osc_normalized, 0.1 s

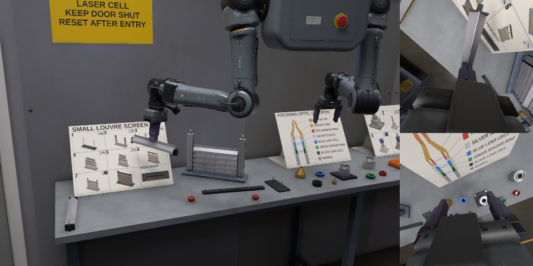R 365 -322 267, 27 -6 -96, -6 -100 4, 94. L 222 522 242, -4 11 -99, 72 -69 -11, 1. Base. Camera -1164 620 643, 95 -20 -26, -20 -98 2

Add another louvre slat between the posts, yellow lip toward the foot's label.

[0.000, 0.000, 0.000, 0.000, 0.000, 0.000, -1.00, 0.067, -0.129, 0.033, -0.003, -0.012, 0.043, 1.00, 0.000, 0.000, 0.000]
